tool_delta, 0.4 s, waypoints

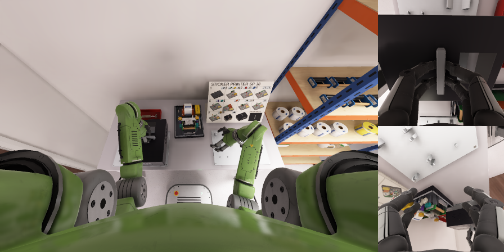R 172 689 301, -41 88 23, -50 0 -87, 92, tips 18 -54 146, 18 54 147, -18 54 147, -18 -54 147. L -253 679 313, 0 100 0, 0 0 100, 9, tips 19 12 146, 18 -13 146, -18 -13 145, -18 12 146. Base. Head 0 60. Camera 827, 0 87 50, 100 0 0

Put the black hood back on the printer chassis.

R500500499500500500501t500500500i500500500m500500500r500500500 L500500488500500500491t500469481i500542471m500541472r500459471 B500500500
